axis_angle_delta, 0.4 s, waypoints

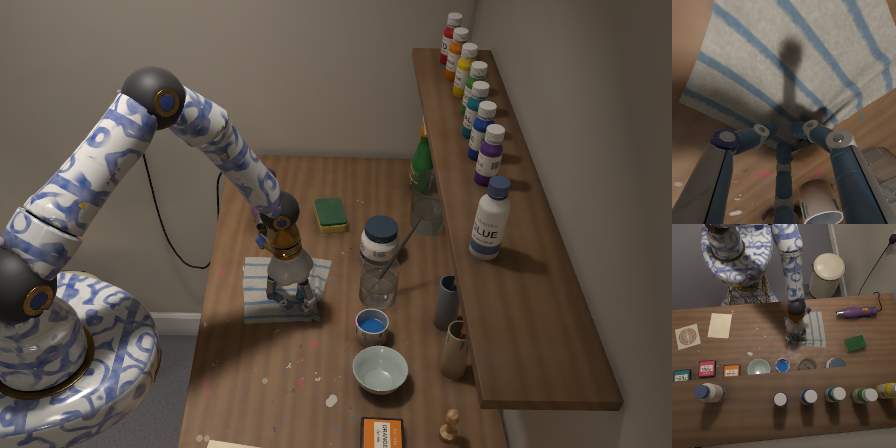R 459 282 785, 13 2 -99, 97 21 13, 18, tips 0 -17 147, 14 8 146, -15 8 146. Camera 485 -708 1865, 3 75 -66, 100 -1 4

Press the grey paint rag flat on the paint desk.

position: 0.0 0.0 -0.5; rotation: 0.89 -0.41 0.19 0.1; gripper: 1.8; thumb: 0.0 0.0 -0.1; index: 0.0 0.0 0.0; middle: 0.0 0.0 0.0
